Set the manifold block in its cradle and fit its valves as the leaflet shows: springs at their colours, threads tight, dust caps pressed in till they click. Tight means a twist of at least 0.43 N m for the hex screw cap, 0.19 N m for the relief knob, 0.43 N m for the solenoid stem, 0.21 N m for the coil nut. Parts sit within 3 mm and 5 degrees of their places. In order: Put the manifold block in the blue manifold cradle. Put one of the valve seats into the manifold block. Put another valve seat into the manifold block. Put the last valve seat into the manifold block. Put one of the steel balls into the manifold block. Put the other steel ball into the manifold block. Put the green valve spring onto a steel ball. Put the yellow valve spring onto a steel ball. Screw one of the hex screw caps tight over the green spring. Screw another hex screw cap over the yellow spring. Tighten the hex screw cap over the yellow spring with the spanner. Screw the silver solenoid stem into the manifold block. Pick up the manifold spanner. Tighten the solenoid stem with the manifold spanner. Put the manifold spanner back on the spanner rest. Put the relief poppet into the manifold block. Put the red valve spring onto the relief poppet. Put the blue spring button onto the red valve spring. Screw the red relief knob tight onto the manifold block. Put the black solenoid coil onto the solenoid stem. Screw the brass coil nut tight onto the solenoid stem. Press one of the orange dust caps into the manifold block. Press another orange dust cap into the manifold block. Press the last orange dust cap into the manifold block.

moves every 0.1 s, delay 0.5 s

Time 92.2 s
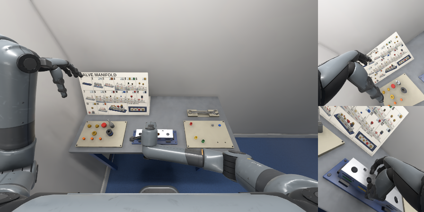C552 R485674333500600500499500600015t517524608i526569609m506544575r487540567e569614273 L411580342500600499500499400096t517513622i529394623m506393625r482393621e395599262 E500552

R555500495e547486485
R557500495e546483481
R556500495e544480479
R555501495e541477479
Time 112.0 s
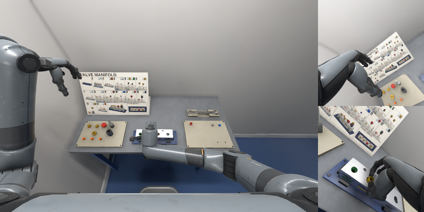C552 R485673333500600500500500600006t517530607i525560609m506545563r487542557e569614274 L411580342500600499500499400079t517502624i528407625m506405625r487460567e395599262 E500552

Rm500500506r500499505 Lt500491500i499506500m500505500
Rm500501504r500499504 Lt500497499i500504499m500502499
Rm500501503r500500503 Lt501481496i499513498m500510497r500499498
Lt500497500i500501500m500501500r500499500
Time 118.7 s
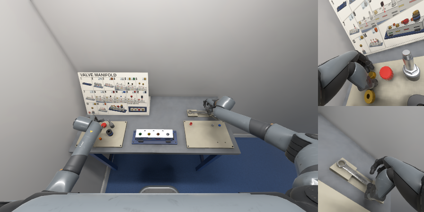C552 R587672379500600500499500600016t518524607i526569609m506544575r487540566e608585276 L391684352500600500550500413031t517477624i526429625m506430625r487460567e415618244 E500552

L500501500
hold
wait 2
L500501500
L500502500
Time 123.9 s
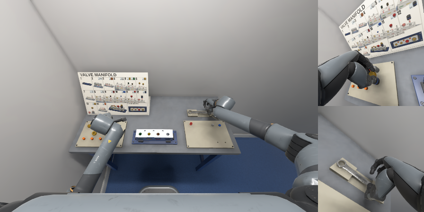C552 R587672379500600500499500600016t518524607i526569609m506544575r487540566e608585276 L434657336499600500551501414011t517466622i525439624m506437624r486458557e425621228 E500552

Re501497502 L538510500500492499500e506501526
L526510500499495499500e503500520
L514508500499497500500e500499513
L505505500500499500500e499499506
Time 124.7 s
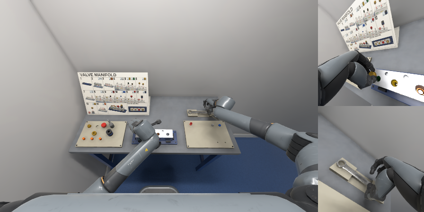C552 R587672379500600500499500600016t518524607i526569609m506544575r487540566e608584276 L471664332500600500566500425011t517466622i525439624m506437624r486458557e434624240 E500552

R500500500 L500500500
hold
hold
hold
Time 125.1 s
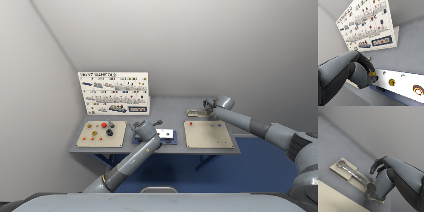C552 R587672379500600500499500600016t518524607i526569609m506544575r487540566e608584277 L472666332500600500567500425011t517466622i525439624m506437624r486458557e434623242 E500552

L500505498
L500509497t501486496i500506498m500510496
L499508498
L499505499
L500503500
L500502500
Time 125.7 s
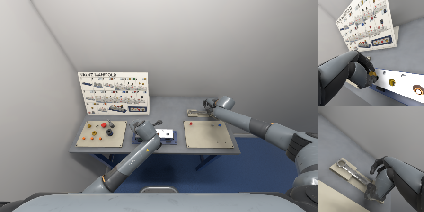C552 R587672379500600500499500600016t518524607i526569609m506544575r487540566e608584276 L471666332500600500566500425011t517466622i525439624m506437624r486458557e434623241 E500552

L500501500
L500502499
L500502500
L500502500
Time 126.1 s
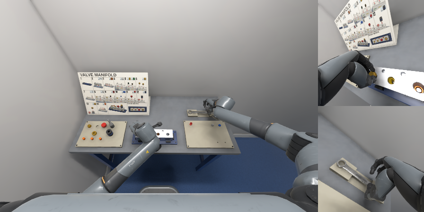C552 R587672379500600500499500600016t518524607i526569609m506544575r487540566e608584276 L471669331500600500566500425011t517466623i525439624m506438624r486458557e433623240 E500552

hold
hold
hold
Lt500487495i500505498m500508496
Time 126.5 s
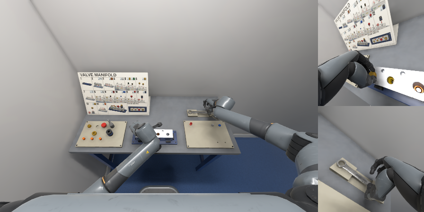C552 R587672379500600500499500600016t518524607i526569609m506544575r487540566e608584276 L471670331500600500566500425011t517466623i525440624m506438624r486458557e433623240 E500552

L500501500500504500500t500488496i500504499m500507497
L500501500500522500500t500489496
L500501499500542500500i500503499e451488495
L499501499500552500500t500490497m500506498
L499500499499554500500i500502499
L500500499499554500500t500491498e441466518
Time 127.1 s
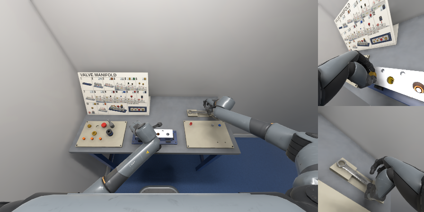C552 R587672380500600500499500600016t518524607i526569609m506544575r487540566e608584277 L471670332500600500566500425011t517467623i525440624m506438624r486458557e433623241 E500552

L500501500500554500500
L501501500500554499500t499491497i500502500
L501501499499553499500i500501500
L500501500499546499500m500505498
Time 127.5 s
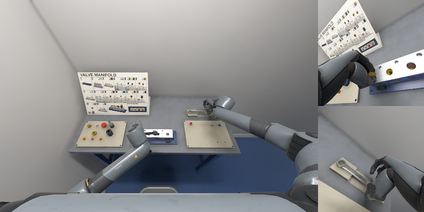C551 R587672380500600500499500600016t518524607i526569609m506544575r487540566e608584277 L471670331499600500521500402010t517466623i525440624m506438623r486458557e416619240 E500552

L500501501499540499500
L500501501499537500500
L499501501500536500500
L500501502500537500500t500490497i500501499m500503499
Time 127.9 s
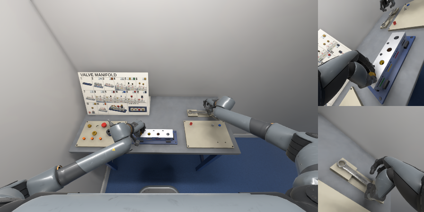C551 R587672380500600500499500600016t518524607i526569609m506544575r487540566e609584277 L471670331499600500444500417010t517467623i525441623m506439623r486458557e394602251 E500552

L501500502499533500500
L502500501499519499500
L502500501499507499500
Li500501500
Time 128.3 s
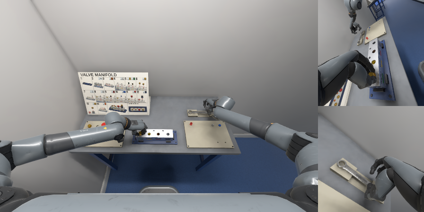C552 R587672380500600500499500600016t518524607i526569609m506544575r487540566e609584277 L471671331500600500409500460011t517468623i525441623m506439623r486458557e388581273 E500552

L503500501m500504499
hold
hold
L501501502
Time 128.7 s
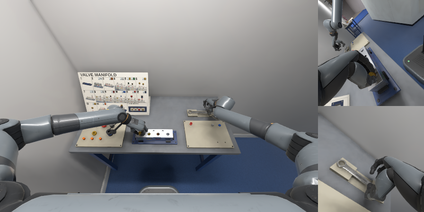C552 R587672379500600500499500600016t518524607i526569609m506544575r487540566e609584276 L470671331500600500400500508010t518467623i525441623m506439623r486458557e392576283 E500552

L499501503500504500500
L499502504500522501500
L499502504500542501500
L500502504500552500500
L501502505500553500500e539506530
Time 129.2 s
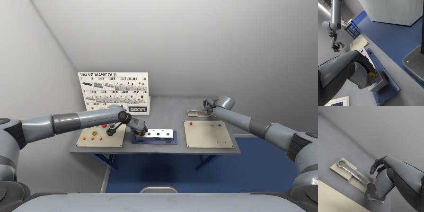C552 R587672380500600500499500600016t518524607i526569609m506544575r487540566e609584277 L470671331500600500400500509010t518467623i525441623m506439623r486458557e392576283 E500552

L502502504500554500500e542502530
L502502503500554501500e542501526
L503501503500554501500t497492497i500503499
L504501502500554501500
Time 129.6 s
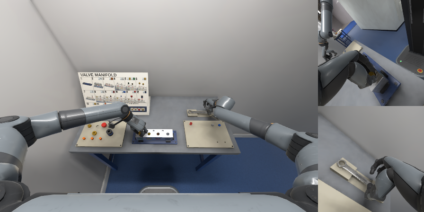C551 R587672380500600500499500600016t518524607i526569609m506544575r487540566e608585277 L469671332500600500405500530010t518466622i525441623m506438623r486458557e397578289 E500552

L504501502500554501500e532498513
L504501501501554500500e526494512
L505501500501554500500e519492509
L505501499500550501500e514493507
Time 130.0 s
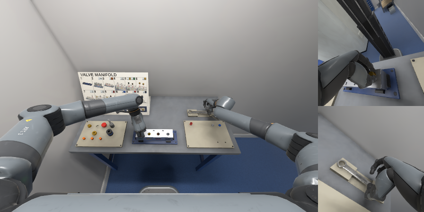C551 R587672380500600500499500600016t518524607i526569609m506544575r487540566e609584277 L469670332501600500463500593010t519466622i525440623m506438623r486458557e413579300 E500552

L504501499500532501500
L503501498500512500500
L503501498
hold
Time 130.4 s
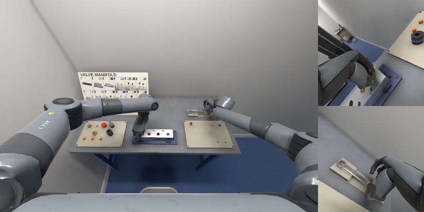C552 R587672379500600500499500600016t518524607i526569609m506544575r487540566e609584277 L470670332500600500541500591010t518466622i525440623m506438623r486458557e426578305 E500552

hold
L502500498t498494498m500503499
L501499497t499498500i500501500m500501500
Lt500501500i500499500m500499500
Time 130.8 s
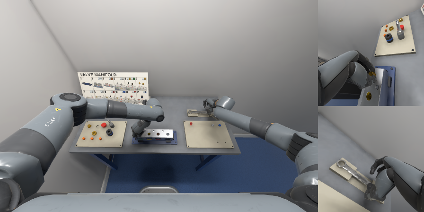C552 R587672379500600500499500600016t518524607i526569609m506544575r487540566e609584276 L470670333500600500578500562010t518466622i525440623m506438623r486458557e429576307 E500552

Lt500501500i500498500m500499500
Lt500501500i500498500m500498500
L501499499500497500500t500502500i500497500m500497500
L500499499500478500500t499505500i501494500m500495500r500501501
L499500500500458500500t499507500i501493501m500495501r500501505
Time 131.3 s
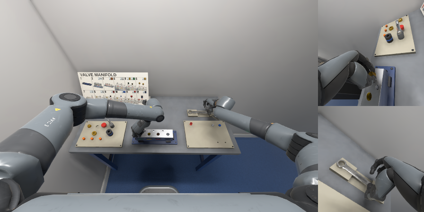C552 R587672379500600500499500600016t518524607i526569609m506544575r487540566e609584276 L470670332500600500578500562011t518467622i525440623m506438623r486458557e428576307 E500552

L498501501500448500500r500502506e486507492
L498500500500446499500t499504501i500497501m500498501r500501506
L498499500500446499500r500501505
L498500500500446499500i500499500m500499500e469501486
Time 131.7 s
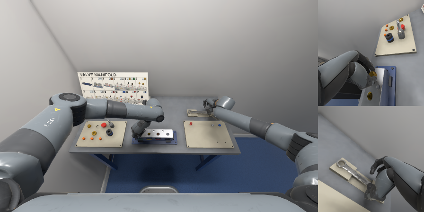C552 R587672379500600500499500600016t518524607i526569609m506544575r487540566e608584276 L470670332500600500577500563016t518469623i525437624m506435623r486458557e428576307 E500552

L499500499500446499500m500499500r500500502
L500499499500445499500
L500499499500445499500e460497474
L500499500500446499500
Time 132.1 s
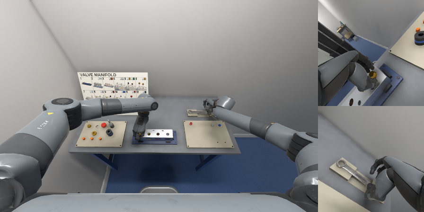C552 R587672379500600500499500600016t518524607i526569609m506544575r487540566e608584276 L470670332500600500518500598029t517476623i526430625m506430624r487460563e422579303 E500552

L500500499500446499500
L500500499501447499500
L501499499501453499500
L502499498501460499500e482502474
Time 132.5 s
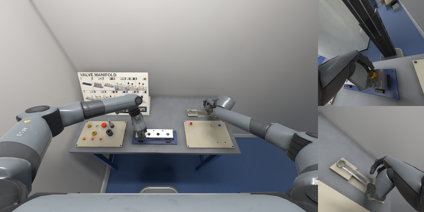C552 R587672379500600500499500600016t518524607i526569609m506544575r487540566e608584276 L469670332500600500450500586031t517477624i526430625m506429624r487460566e408580296 E500552

L503499498501464499500e487517468
L504499498501464499500e492533458
L503499499501462499500e500543451
L502499499502460499500
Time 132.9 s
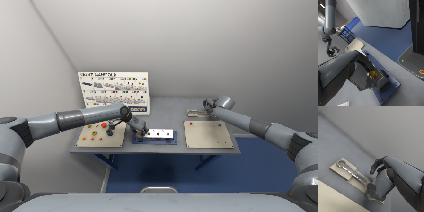C552 R587672379500600500499500600016t518524607i526569609m506544575r487540566e609584276 L469671332499600499401499513031t517477624i526430625m506429624r487460566e393577284 E500552

L502499500502454500500
L501500500501448501500
L500499501501445501500
L501499501502444501500e556544468
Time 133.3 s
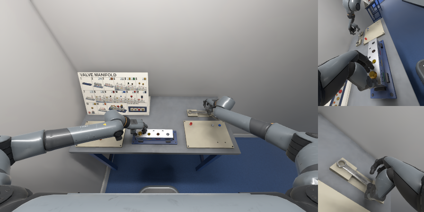C552 R587672379500600500499500600016t518524607i526569609m506544575r487540566e608584276 L470670331499600499410499457031t517477624i526430625m506429624r487460566e387583270 E500552

L501499501502445501500
L501499501501445501500
L501500501500445501500e565521502
L502500501500452501500e550511514
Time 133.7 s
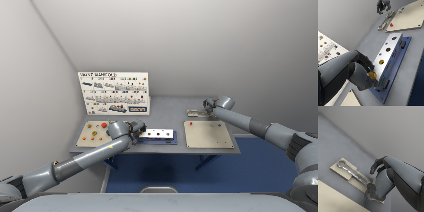C552 R587672380500600500499500600016t518524607i526569609m506544575r487540566e609584277 L471670331501600498456499410031t517477624i526430625m506429624r487460566e396605249 E500552

L502500501501473502500e523503515
L501502500
L499503500500499501500e498500505
L499503500
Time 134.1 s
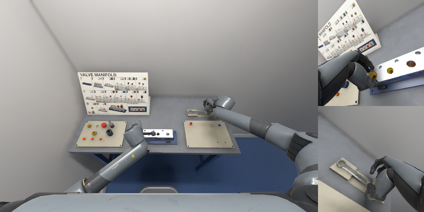C552 R587672380500600500499500600016t518524607i526569609m506544575r487540566e608584277 L471670331501600500536499407031t517477624i526430625m506429624r487460566e421621239 E500552

hold
hold
hold
hold
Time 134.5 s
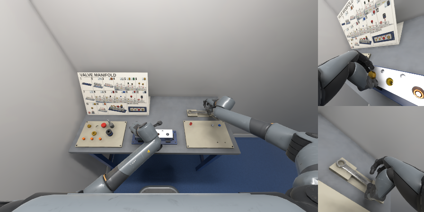C552 R587672379500600500499500600016t518524607i526569609m506544575r487540566e608584276 L471671331500600500572500431031t517477624i526430625m506429624r487460566e433623242 E500552

hold
L500500500t500495500i500504500m500504500
L500498500t500489500i499509500m500509500
Lt500497499i500502500m500501500
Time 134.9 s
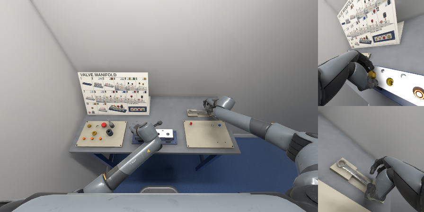C551 R587672380500600500499500600016t518524607i526569609m506544575r487540566e608584277 L471671332500600500573500431031t517478624i526430625m506429624r487460566e433623244 E500552

Lt501494498i500503499m500502499r500500499
Lt501489497i500505498m500505498r500500497
Lt500498500i500504500m500504500r500500501
L500499500t500505501i500499501m500503501
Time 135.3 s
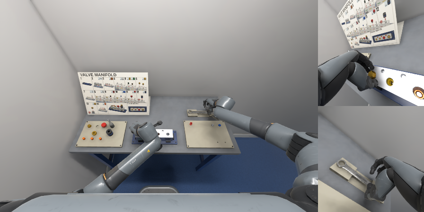C552 R587672380500600500499500600016t518524607i526569609m506544575r487540566e608584277 L471671332500600500573500431031t517478624i526430625m506429624r487460566e433623244 E500552

L500499500500504500500t501500500m500499500r500500502
L500500500500522500500t501494499i500501499m500501499r500500498
L500500500500542500500t501489497i500504498m500503498r500500497
L500500499500552500500t501489497m500505498r500500497e439479498
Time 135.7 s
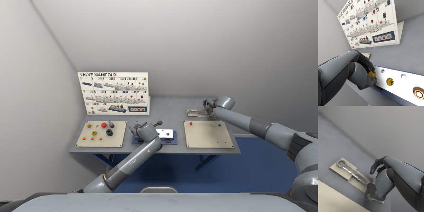C552 R587672379500600500499500600016t518524607i526569609m506544575r487540566e608584276 L471671331500600500573500431016t517469623i525437624m506436624r487460565e433623243 E500552

L499500499500555500500t500491497r500500497
L498500500500555499500t499492498i500502500m500506498r500500497
L498500500500555499500r500500497e445458524
L499500500500555500500r500500497
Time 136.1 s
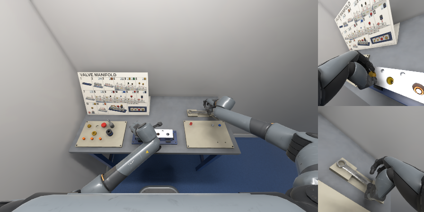C552 R587672379500600500499500600016t518524607i526569609m506544575r487540566e608584276 L471671331499600500562500422016t517469623i525437624m506436624r487460566e428622242 E500552

L499500501499553500500t498491498m500506498
L498500502499546499500i500501500r500499497
L498500502500539499500
L498501502500535500500
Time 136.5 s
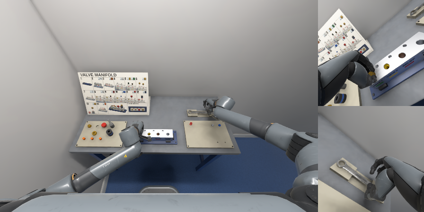C551 R587672380500600500499500600016t518524607i526569609m506544575r487540566e608584277 L471671331499600500488500401011t519466622i525440623m506437624r487460562e404612245 E500552

L498501503499533500500t499491497m500505498r500499499
L498501504499532501500
L498501504500532501500
L499501503500537500500
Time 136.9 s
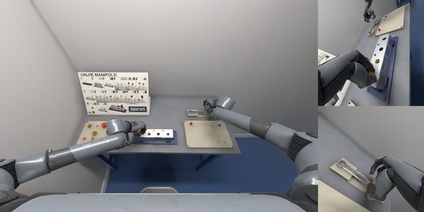C551 R587672380500600500499500600016t518524607i526569609m506544575r487540566e609584277 L471671331500600500423500437011t518467623i525441623m506437624r487460559e388590263 E500552

L499501503500544500500
L500501503499550500500
L501501503499554500500t497493498i500503499r500499500
L501501503500555501500e541507529
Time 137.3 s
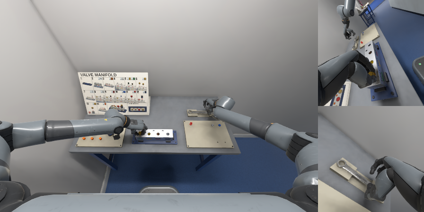C551 R587672380500600500499500600016t518524607i526569609m506544575r487540566e608584277 L470671331500600500402500482010t518466623i525441623m506437624r487458557e389572283 E500552

L502501502500555501500
L502501502500555501500
L503501501500555501500e540501519
L503501501500555501500
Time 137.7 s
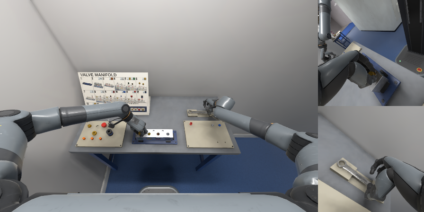C551 R587672380500600500499500600016t518524607i526569609m506544575r487540566e609584277 L469671331500600500410500543010t519466623i525440623m506436624r487458557e399575291 E500552

L503501500500555501500
L504501499500555501500e524495510
L504501498500555501500e519491509
L504501498500544501500
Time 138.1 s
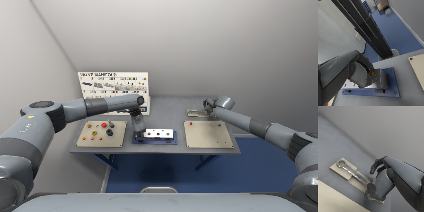C552 R587672380500600500499500600016t518524607i526569609m506544575r487540566e608584277 L469671332501600500469500595011t518466623i525441623m506437624r486457557e415577301 E500552

L503501497500523500500
hold
hold
hold
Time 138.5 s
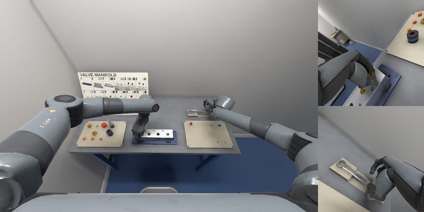C552 R587672379500600500499500600016t518524607i526569609m506544575r487540566e608585276 L469671332500600500539500592011t517466623i525441623m506437624r486457557e427576306 E500552

L502499498t499495499i500501500m500503499
L502498498t500499500i500501500m500501500
L502498498t500501500i500499500m500499500
Lt500502500i500499500m500498500
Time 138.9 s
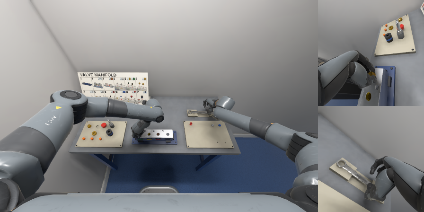C552 R587672379500600500499500600016t518524607i526569609m506544575r487540566e608584276 L470671332500600500578500562011t517466623i525441623m506437624r486457557e429574308 E500552

Lt500502500i500498500m500498500
L501499499500497500500t500502500i500497500m500497500
L500500500500478500500t499508500i501492500m500495500r500501503
L499500500500457500500i501491500r500502506
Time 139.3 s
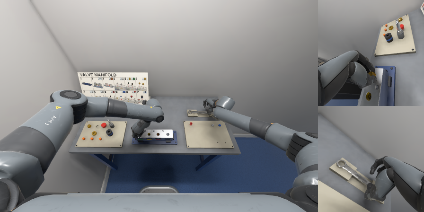C552 R587672379500600500499500600016t518524607i526569609m506544575r487540566e608584276 L470671332500600500578500562012t518467623i525440624m506436624r486457557e429574307 E500552

L498500500500448500500i501493501r500502507e486507494
L497500500500446500500i500498501r500501505
L498500500500446499500r500501504
L499500499499446499500e468501485
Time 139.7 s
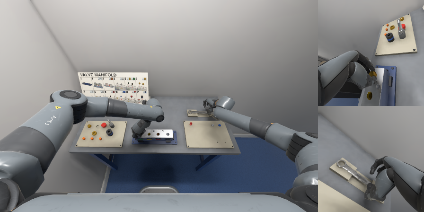C552 R587672379500600500499500600016t518524607i526569609m506544575r487540566e608584277 L470670332500600500577500563017t518469623i525437624m506434624r486457557e429574308 E500552

L499500499499446499500
L499500500500446499500
L500500499500446499500e459495475
L500499499500445499500
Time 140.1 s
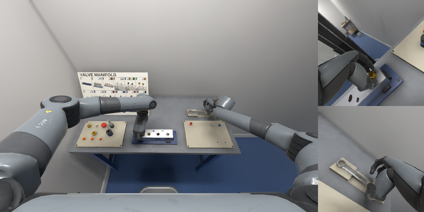C552 R587672379500600500499500600016t518524607i526569609m506544575r487540566e608584276 L470670332499600500508500600030t517476623i526429625m506430624r487460564e423576305 E500552

L500499498500445499500
L500500498501447500500e469485476
L501500498501456500500
L502499499501464499500
